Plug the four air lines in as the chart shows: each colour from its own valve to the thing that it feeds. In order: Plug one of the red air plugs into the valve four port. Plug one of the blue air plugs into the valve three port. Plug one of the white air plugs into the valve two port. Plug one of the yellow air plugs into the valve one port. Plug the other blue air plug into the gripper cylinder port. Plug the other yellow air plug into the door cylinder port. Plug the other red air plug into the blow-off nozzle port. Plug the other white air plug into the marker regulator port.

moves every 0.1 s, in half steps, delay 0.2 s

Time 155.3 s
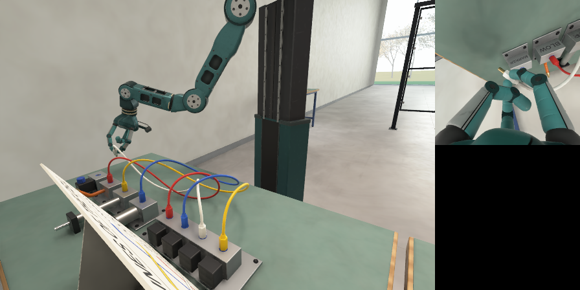C517 R395565461467579448495443418020t500529604i511506652m488507652e478521470

R484500445450530492500
R482506444452530493500
R481518448455530494500
R484530451462524494500
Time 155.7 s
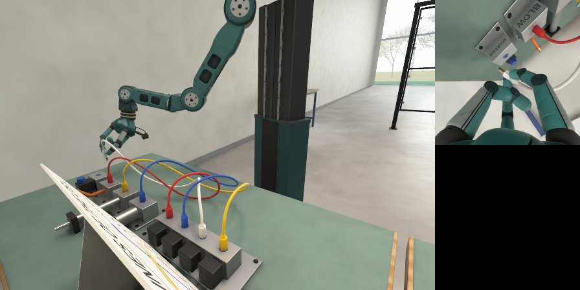C517 R391565450459562433478422442020t500529604i511506652m488507652e477520471

R487538465476514495500
R491538479
R495524492
R499510497
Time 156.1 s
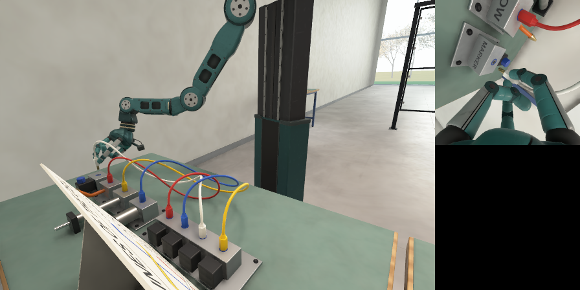C517 R388572442452551428469414460020t500529604i511506652m488507652e475519470

hold
hold
R500500500
hold
hold
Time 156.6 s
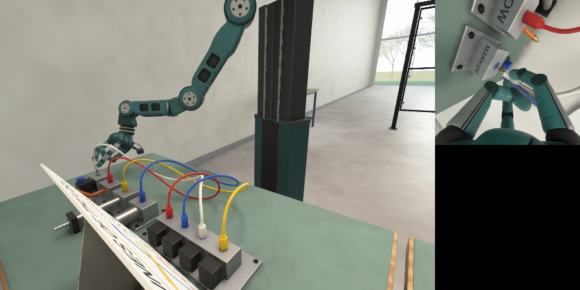C517 R388573442453551428469414460020t500529604i511506652m488507652e475519470

hold
R500504500499500497500
R500508500496500494500
R500508500
R500508500
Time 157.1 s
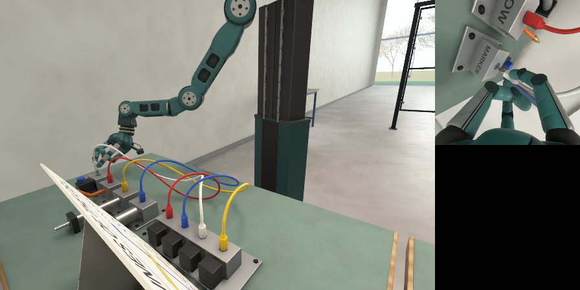C517 R388574442454550427467414461020t500529604i511506652m488507652e474518470

R502508501
R502508501
R502510501
R499510502
